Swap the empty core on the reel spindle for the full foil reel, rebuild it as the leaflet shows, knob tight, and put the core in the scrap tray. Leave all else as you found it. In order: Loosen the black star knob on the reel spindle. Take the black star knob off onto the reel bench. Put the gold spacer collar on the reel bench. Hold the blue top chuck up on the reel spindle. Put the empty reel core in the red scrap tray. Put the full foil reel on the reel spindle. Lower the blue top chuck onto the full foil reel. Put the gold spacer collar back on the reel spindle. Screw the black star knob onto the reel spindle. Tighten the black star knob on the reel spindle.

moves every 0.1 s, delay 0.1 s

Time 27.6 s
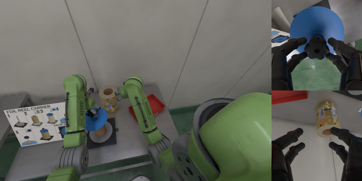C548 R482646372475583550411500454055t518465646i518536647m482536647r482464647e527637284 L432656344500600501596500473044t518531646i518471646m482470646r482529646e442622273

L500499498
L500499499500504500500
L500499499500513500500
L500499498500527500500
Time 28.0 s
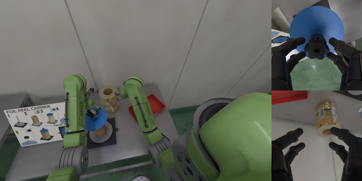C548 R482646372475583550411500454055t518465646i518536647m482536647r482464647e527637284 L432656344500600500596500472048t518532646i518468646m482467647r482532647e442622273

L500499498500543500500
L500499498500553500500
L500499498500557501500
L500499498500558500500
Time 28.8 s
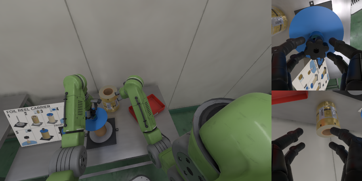C548 R482646372475583550411500454055t518465646i518536647m482536647r482464647e527637284 L432656344500600500482500402048t518532646i518468646m482467647r482532647e442617271

L500499499500558500500
L500499499500557500500
L500499499500557500500
L500500498500558500500
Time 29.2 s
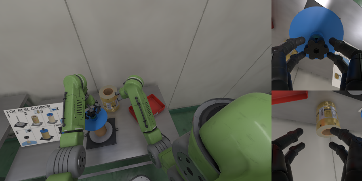C548 R482646372475583550411500454055t518465646i518536647m482536647r482464647e527637284 L432656344500600500416500446048t518532646i518468646m482467647r482532647e443614270

L500499499501558500500
L500499498501558500500
L500499498500558500500
L500499499500557501500
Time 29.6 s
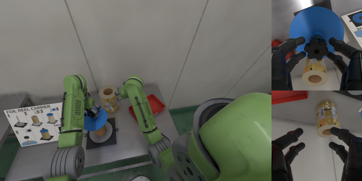C548 R482646372475583550411500454055t518465646i518536647m482536647r482464647e527637284 L432656344500600500403500526048t518532646i518468646m482467647r482532647e443611269

L500499499500557501500
L500500498500558500500
L500499498500558500500
L500499499500558500500
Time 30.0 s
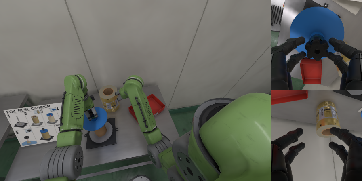C548 R482646372475583550411500454055t518465646i518536647m482536647r482464647e527637284 L432656344500600500444500583048t518532646i518468646m482467647r482532647e443608269

L500499499500558500500
L500499499500557500500
L500499498501557500500
L500499498501552500500t500496500i500505500m500505500r500495500
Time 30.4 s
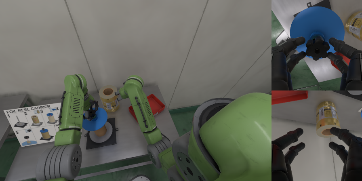C548 R482646372475583550411500454055t518465646i518536647m482536647r482464647e527637284 L432656344500600500532500595048t518532646i518468646m482467647r482532647e443604268

L500499498500540500500t500490500i500510500m500511500r500489500
L500499499500526500500t500497500i500505499m500505499r500495499
L500499499500514500500t500488497i500518495m500518495r500482495
Lt500478492i500530487m500531487r500470487
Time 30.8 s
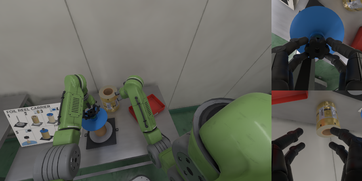C548 R482646372475583550411500454055t518465646i518536647m482536647r482464647e527637284 L432656344500600500575500566034t518526646i518476646m482475646r482524646e443601268

Lt500471487i500539479m500539479r500460478
L500499498501495500500t500473487i500537480m500537480
L500499499501488500500t500474488m500536481
L500498499500476500500i500536481r500462480
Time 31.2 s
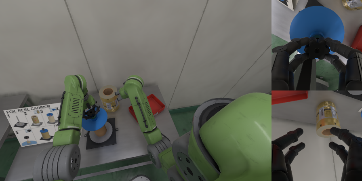C548 R482646372475583550411500454055t518465646i518536647m482536647r482464647e527637284 L432656344500600501573500568027t519523645i518479645m482479645r482522645e443601267

L500498499500461500500
L500498499500449500500
L499498498500445500500
L499498498500444500500
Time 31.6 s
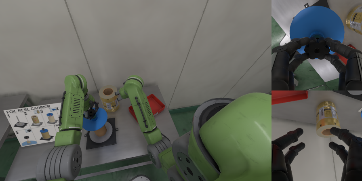C548 R482646372475583550411500454055t518465646i518536647m482536647r482464647e526637284 L432656344500600500524500597027t519523645i518479645m482479645r482522645e443604268

L499498498501444500500
L499498498501444500500
L499498498500444500500
L499498498500444500500
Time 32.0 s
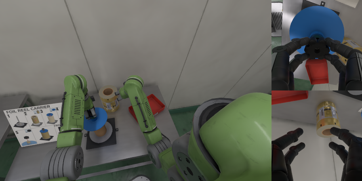C548 R482646372475583550411500454055t518465646i518536647m482536647r482464647e526637284 L432656344500600500448500586027t519523645i518479645m482479645r482522645e443608268

L499498498500444500500
L499498497500444500500
L499498497500443500500
L499498497500444500500
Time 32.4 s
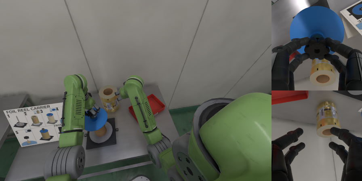C548 R482646372475583550411500454055t518465646i518536647m482536647r482464647e526637283 L432656344500600500403500523027t519523645i518479645m482479645r482522645e443612269

L499498497501444500500
L499498497501444500500
L499498497500444500500
L499498497500444499500
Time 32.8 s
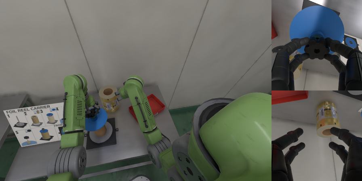C548 R482646372475583550411500454055t518465646i518536647m482536647r482464647e527637283 L432656344500600501416500446027t519523645i518479645m482479645r482522645e443616270

L500498497500444500500
L500498497500444500500
L500498497500444500500
L500498497500444500500
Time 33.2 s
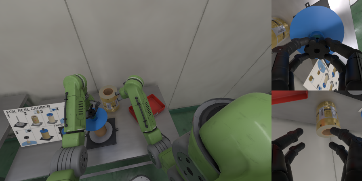C548 R482646372475583550411500454055t518465646i518536647m482536647r482464647e527637283 L432656344500600500479500402027t519523645i518479645m482479645r482522645e443619271

L500498497500444500500
L500498497500444500500
L500498497500444499500
L500498497500445499500t500486495i500522492m500522492r500478492
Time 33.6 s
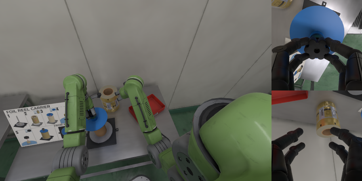C548 R482646372475583550411500454055t518465646i518536647m482536647r482464647e527637284 L432656344500600500555500417027t519523645i518479645m482479645r482522645e442621272

L501498498500447500500t500499500i500502500m500502500r500498500
L501498498500454500500t500501500i500499500m500499500r500501500
L501499498500473500500t500501500i500499500m500499500
Lt500501499i500499499m500499499r500501499
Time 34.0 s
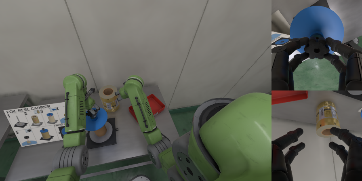C548 R482646372475583550411500454055t518465646i518536647m482536647r482464647e527637284 L432656344500600500596500471032t519525646i518477646m482476646r482524646e442621273

Lt500502500i500498500m500499500r500502500
Lt500506500i500492500m500494500r500507500
Lt500506501i500492501m500492501r500507501
Lr500506501
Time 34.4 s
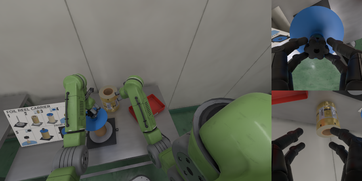C548 R482646372475583550411500454055t518465646i518536647m482536647r482464647e527637284 L432656344500600500596500474041t519529646i518472645m482472646r482527645e442621273

L500499498500503500500i500497501m500497501
L500499498500511500500
L500499498500524500500r500501500
L499499498500540500500
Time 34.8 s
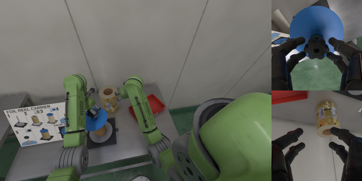C548 R482646372475583550411500454055t518465646i518536647m482536647r482464647e527637284 L432656344500600500595500468048t519532646i518468646m482467647r482531646e442621273

L499499498500551500500
L500499499500556500500
L500499499500557500500
L500499498500558500500
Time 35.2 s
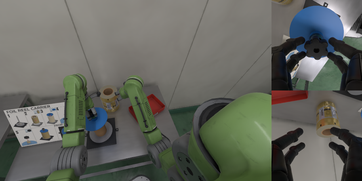C548 R482646372475583550411500454055t518465646i518536647m482536647r482464647e527637284 L432656344500600500555500417048t519532646i518468647m482467647r482532646e442619272

L500499498500557500500
L500500498500558500500
L500499499500558500500
L500499499500558500500
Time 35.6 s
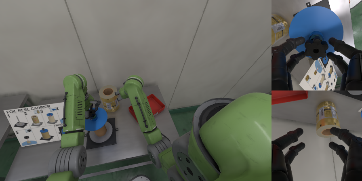C548 R482646372475583550411500454055t518465646i518536647m482536647r482464647e527637284 L432656344500600500466500406048t519532646i518468647m482468647r482532646e443616271

L500499499500557500500
L500500498500557500500
L500499498500557500500
L500499499500557500500
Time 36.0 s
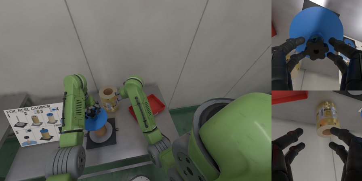C548 R482646372475583550411500454055t518465646i518536647m482536647r482464647e527637284 L432656344500600500408500460048t519532646i518468647m482468647r482532646e443613270

L500499499500557500500
L500499499500558500500
L500499498501558500500
L500499498501557500500
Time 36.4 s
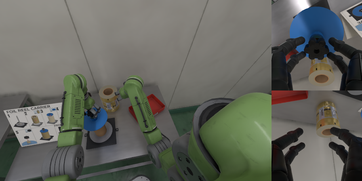C548 R482646372475583550411500454055t518465646i518536647m482536647r482464647e527637284 L432656344500600500405500530048t519532646i518468647m482468647r482532646e443610269

L500499498500557500500
L500499499500557501500
L500499499500558501500
L500499499500558500500
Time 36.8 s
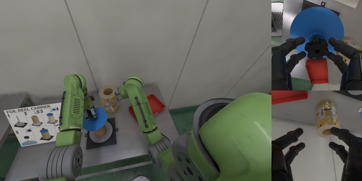C548 R482646372475583550411500454055t518465646i518536647m482536647r482464647e527637284 L432656344500600500466500594048t519532646i518468647m482468647r482532646e443606269

L500499499500557500500
L500499498501557500500
L500500498501554500500t500497500i500504500m500504500r500497500
L500500498500542500500t500491500i500509500m500510500r500491500
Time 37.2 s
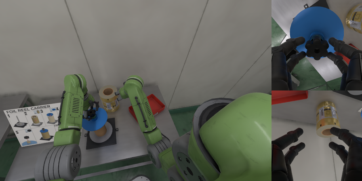C548 R482646372475583550411500454055t518465646i518536647m482536647r482464647e527637284 L432656344500600500545500589048t519532646i518468647m482468647r482532646e443602268

L500499499500528500500t500489500i500512500m500512500r500488500
L500499499500516500500t500495499i500508498m500508498r500492498
L500499498500507500500t500487495i500519493m500519492r500482493
L500499498t500477489i500532484m500534483r500468484
